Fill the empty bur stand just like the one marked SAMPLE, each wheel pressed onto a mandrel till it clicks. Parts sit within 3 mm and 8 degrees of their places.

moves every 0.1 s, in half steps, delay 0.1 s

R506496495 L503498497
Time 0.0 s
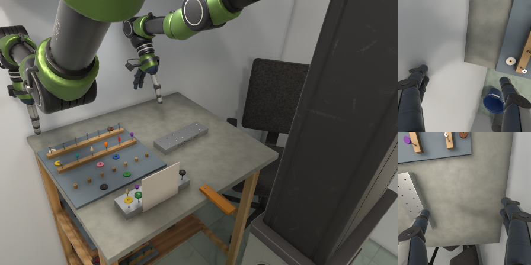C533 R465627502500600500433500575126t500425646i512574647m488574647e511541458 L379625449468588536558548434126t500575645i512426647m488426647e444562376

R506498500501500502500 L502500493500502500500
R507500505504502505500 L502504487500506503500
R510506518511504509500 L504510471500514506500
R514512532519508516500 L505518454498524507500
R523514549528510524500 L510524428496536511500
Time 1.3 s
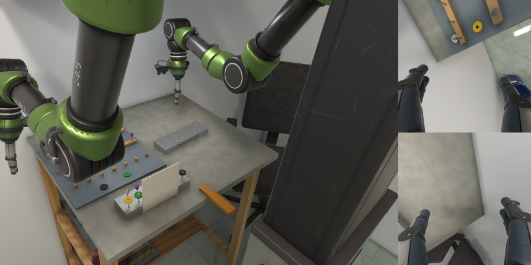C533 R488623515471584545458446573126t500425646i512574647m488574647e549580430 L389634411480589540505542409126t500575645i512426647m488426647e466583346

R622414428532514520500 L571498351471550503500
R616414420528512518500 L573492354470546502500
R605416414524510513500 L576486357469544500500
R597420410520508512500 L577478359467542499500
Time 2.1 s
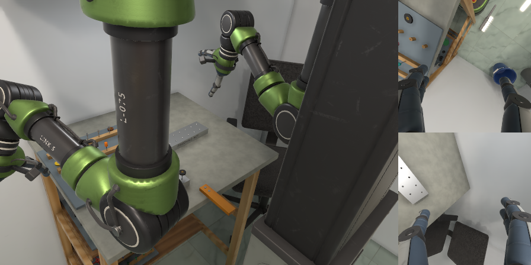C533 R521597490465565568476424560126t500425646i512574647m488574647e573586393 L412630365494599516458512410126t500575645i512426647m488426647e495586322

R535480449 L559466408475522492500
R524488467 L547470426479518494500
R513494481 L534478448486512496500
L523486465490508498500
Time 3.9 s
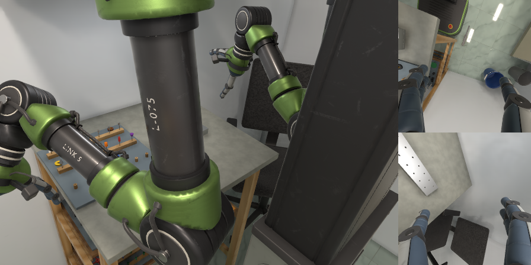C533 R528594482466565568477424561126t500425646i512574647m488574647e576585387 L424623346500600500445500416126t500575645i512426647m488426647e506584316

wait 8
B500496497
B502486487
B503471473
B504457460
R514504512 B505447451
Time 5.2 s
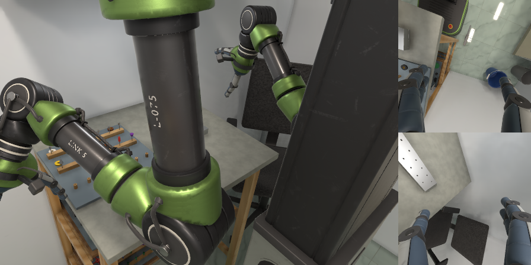C533 R538593486470565570479424562126t500425646i512574647m488574647e586585392 L428624356500600501441501419126t500575645i512426647m488426647e511584326

B505442446
B505443446
B504449452
B504459461
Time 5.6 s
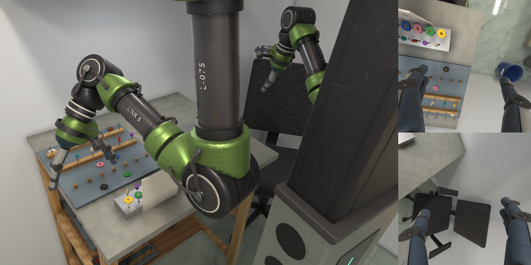C533 R577594504480565573490424565126t500425646i512574647m488574647e608585401 L449623392500600500430500429126t500575645i512426647m488426647e524584347

B502473474
B501488488
hold
hold
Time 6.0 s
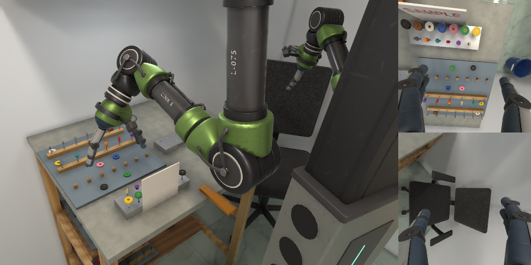C533 R594594508484565574494424565126t500425646i512574647m488574647e615585403 L458623404500600500425500434126t500575645i512426647m488426647e529584354

hold
hold
hold
hold
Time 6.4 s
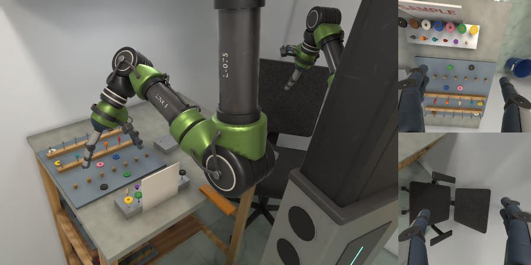C533 R592594507485565574493424565126t500425646i512574647m488574647e615585403 L457623403500600500425500433126t500575645i512426647m488426647e528584353

hold
hold
hold
hold
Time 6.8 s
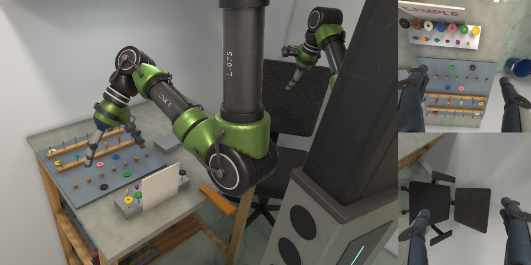C533 R593594508484565574493424565126t500425646i512574647m488574647e615585403 L457623404500600500425500433126t500575645i512426647m488426647e528584353

hold
hold
L496504499t500496500i500504500m500504500
L490510498t500488500i500512500m500512500
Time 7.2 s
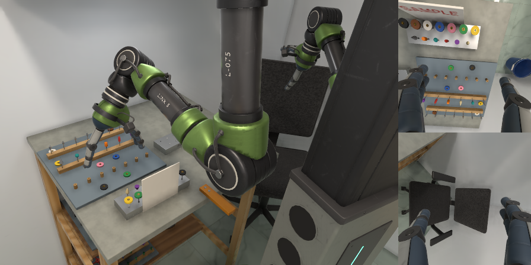C533 R592594508485565574493424565126t500425646i512574647m488574647e615585403 L457623404500600500425500433126t500575645i512426647m488426647e528584354

L480520498t500488500i500512500m500512500
L475528497t500489500i500511500m500511500
L470534498t500489500i500511500m500511500
L470536498t500489500i500511500m500511500
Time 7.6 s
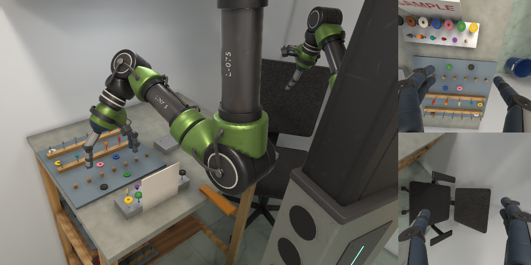C533 R592594508485565574493424565126t500425646i512574647m488574647e615585403 L454627403500600500425500433102t500561646i512441647m488441647e528584356

L470536498t500489500i500511500m500511500
L470538498t500489499i500511498m500511498
L472540498t500489494i500511493m500511493
L474542499t500488489i500512488m500512488
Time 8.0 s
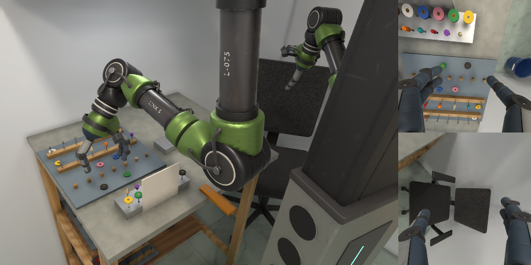C533 R592594508485565574493424565126t500425646i512574647m488574647e615585403 L449633403500600500425500433074t500546645i512455646m488455646e526585358

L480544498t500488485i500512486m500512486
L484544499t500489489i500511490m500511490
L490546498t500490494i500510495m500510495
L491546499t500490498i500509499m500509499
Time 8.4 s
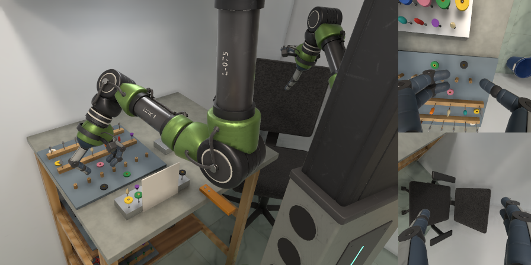C533 R592594508485565574493424565126t500425646i512574647m488574647e615585403 L445640403500600500425500433043t500531630i512471631m488471631e525585360

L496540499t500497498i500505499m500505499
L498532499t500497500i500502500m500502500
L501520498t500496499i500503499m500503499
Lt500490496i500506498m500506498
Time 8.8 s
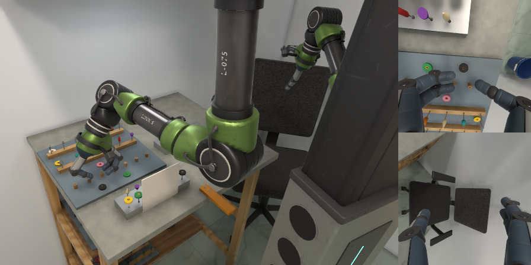C533 R592594508485565574493424565126t500425646i512574647m488574647e615585403 L445646403500600500425500433030t500525629i512477630m488477630e524585360

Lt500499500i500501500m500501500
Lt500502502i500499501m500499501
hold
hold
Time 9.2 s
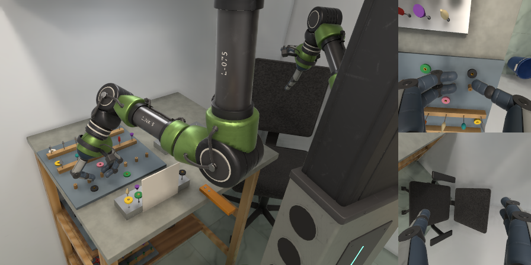C533 R592594508485565574493424565126t500425646i512574647m488574647e615585403 L445647403500600500425500433025t500522629i512479630m488479630e524585360

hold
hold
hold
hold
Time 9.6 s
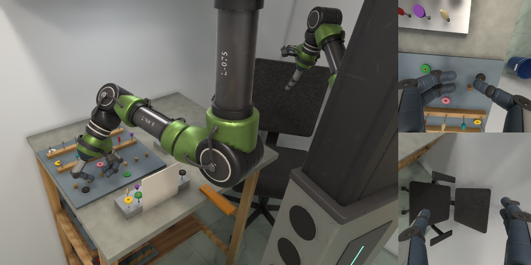C533 R592594508485565574493424565126t500425646i512574647m488574647e615585403 L445647403500600500425500433026t500522630i512479630m488479630e524585360

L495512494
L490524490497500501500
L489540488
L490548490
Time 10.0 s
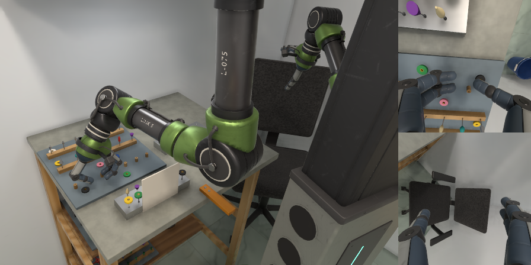C533 R592594508485565574493424565126t500425646i512574647m488574647e615585403 L443650402500600499425500433026t500522630i512479630m488479630e524586361

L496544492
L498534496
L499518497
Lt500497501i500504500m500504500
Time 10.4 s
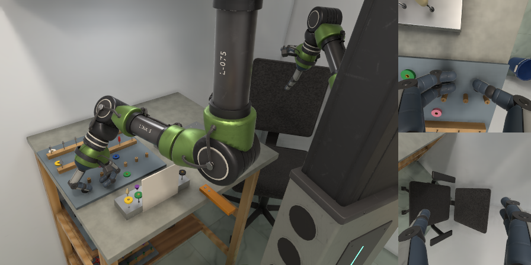C533 R592594508485565574493424565126t500425646i512574647m488574647e615585403 L442656402499600499426499433025t500521628i512479630m488479630e523586362

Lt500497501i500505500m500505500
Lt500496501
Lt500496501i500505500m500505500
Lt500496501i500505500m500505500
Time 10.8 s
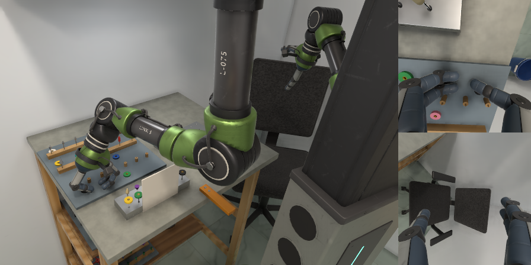C533 R592594508485565574493424565126t500425646i512574647m488574647e615585403 L442657401500600499425499433015t500517629i512484630m488484630e523586362

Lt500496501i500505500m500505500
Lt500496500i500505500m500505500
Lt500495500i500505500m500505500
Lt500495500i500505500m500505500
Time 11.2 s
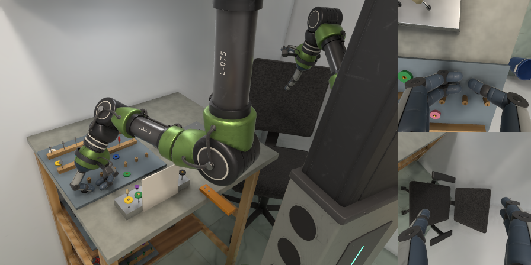C533 R592594507485565574493424565126t500425646i512574647m488574647e615585403 L442656401500600499425499433005t500513629i512490630m488490630e523586362

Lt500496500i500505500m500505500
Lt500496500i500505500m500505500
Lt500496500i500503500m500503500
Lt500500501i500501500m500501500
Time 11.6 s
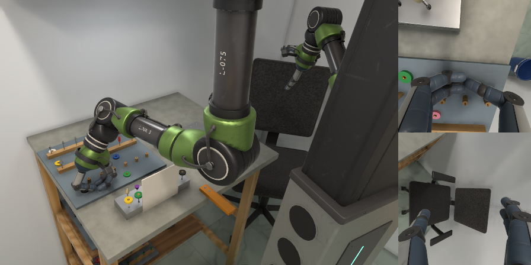C533 R592594508485565574493424565126t500425646i512574647m488574647e615585403 L442657402500600499425499433000t500508629i512496631m488496631e523586362

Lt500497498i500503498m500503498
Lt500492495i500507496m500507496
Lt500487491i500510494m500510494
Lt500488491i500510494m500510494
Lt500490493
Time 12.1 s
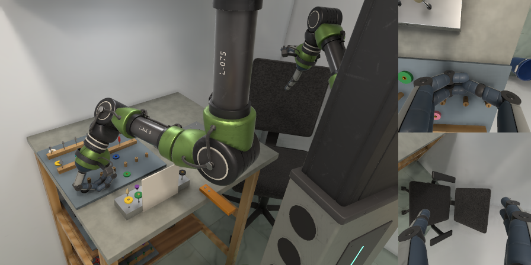C533 R592594508485565574493424565126t500425646i512574647m488574647e615585403 L443657402500600499425499433000t500503626i512499629m488499629e523586362

Lt500492495i500507496m500507496
Lt500493496i500506497m500506497
Lt500499499i500500499m500500499
Lt500510502i500489501m500489501
Lt500516503i500481502m500481502
Li500483502m500483502
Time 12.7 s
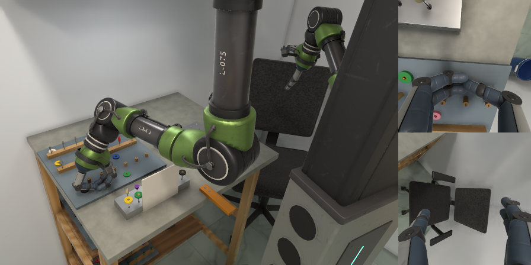C533 R592594508485565574493424565126t500425646i512574647m488574647e615585403 L442657402500600499425499433004t500511628i512490630m488490630e523586362

Lt500512502i500489501m500489501
Lt500509501i500495500m500495500
Lt500508501
L501500498
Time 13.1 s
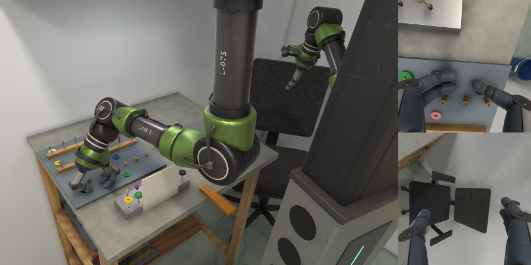C533 R592594508485565574493424565126t500425646i512574647m488574647e615585403 L443657402500600499425499433026t500522629i512479631m488479631e523586362

L501492498
L501482498t500503502
L499468497t500500501
L501458498t500497500
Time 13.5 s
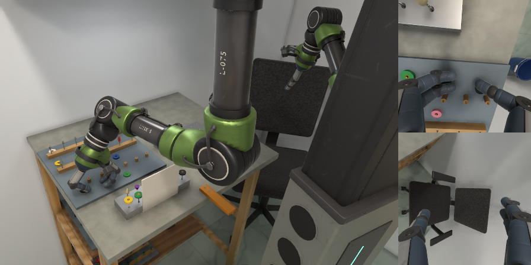C533 R592594508485565574493424565126t500425646i512574647m488574647e615585403 L443654402500600499425499433030t500526630i512479631m488479631e523586362

L501456498
L501462498
L501476498
hold
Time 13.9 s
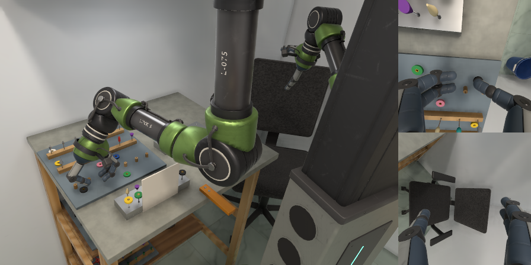C533 R592594508485565574493424565126t500425646i512574647m488574647e615585403 L442648402500600499425499433027t500523630i512479631m488479631e524586361

hold
hold
L498490499
L494482498
L477480494500508500500
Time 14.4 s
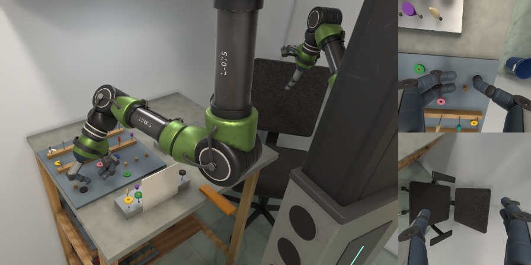C533 R592594508485565574493424565126t500425646i512574647m488574647e615585403 L442647402500600499425499433027t500523630i512479631m488479631e524586361

L459484489500518500500
L433492480500528500500
L414498477500536500500
L399502474500542500500
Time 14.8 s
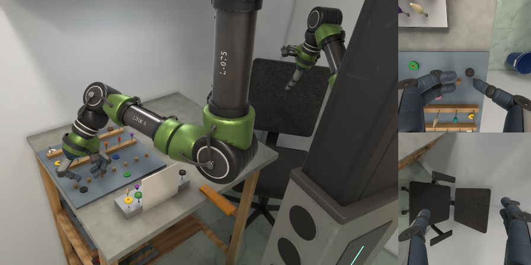C533 R592594508485565574493424565126t500425646i512574647m488574647e615585403 L433645399500600499418500443027t500523630i512479631m488479631e521586365

L392502474502546501500
L390502472501546503500
L393502472501544503500
L408506475501538503500
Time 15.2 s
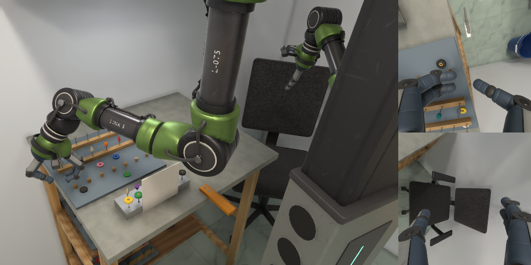C533 R592594508485565574493424565126t500425646i512574647m488574647e615585403 L416646396501600500406500466027t500523630i512479631m488479631e513587370

L427512479501530503500
L454518485501520503500
L477522491
hold
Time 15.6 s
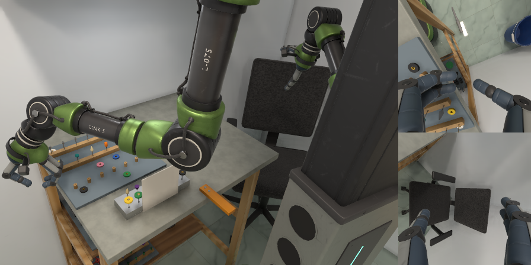C533 R592594508485565574493424565126t500425646i512574647m488574647e615585403 L406649393500600500402500479027t500523630i512479631m488479631e506586372

hold
L503502499500500500500
hold
hold
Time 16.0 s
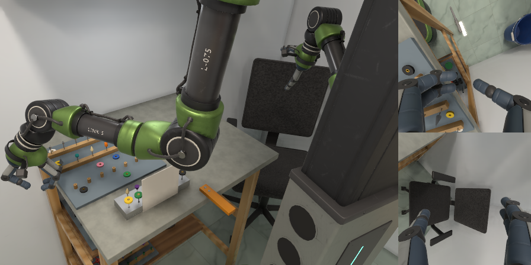C533 R592594508485565574493424565126t500425646i512574647m488574647e615585403 L406650393500600500402500479027t500523630i512479631m488479631e506586372

L501498498
hold
hold
L501496498
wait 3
L504488498
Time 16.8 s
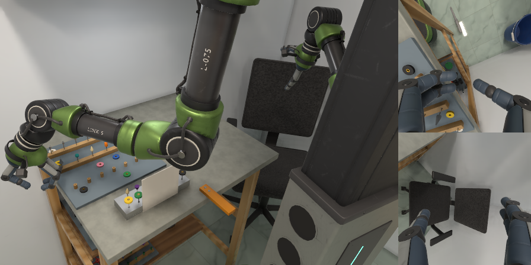C533 R592594508485565574493424565126t500425646i512574647m488574647e615585403 L406650393500600500402500479027t500523630i512479631m488479631e506586372

L512480501500498500500
L537474506500490500500
L569476513500482500500
L602480522500474500500
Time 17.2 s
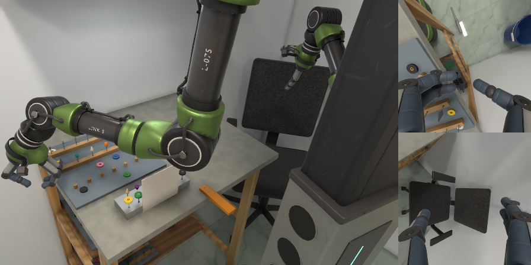C533 R592594508485565574493424565126t500425646i512574647m488574647e615585403 L409647394500600500403500477027t500523630i512479631m488479631e509586371

L621482525500468500500
L623488527500468500500
L607494521500470500500
L575508515500480500500
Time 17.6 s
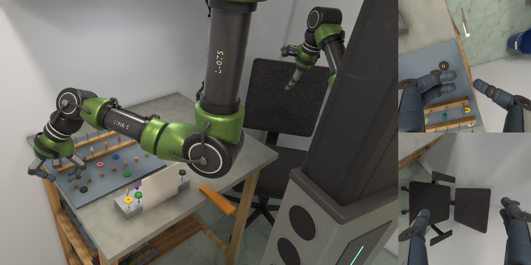C533 R592594508485565574493424565126t500425646i512574647m488574647e615585403 L427644398499600499408499461027t500523630i512479631m488479631e522586365

L543518508501488498500
L518520503
hold
hold
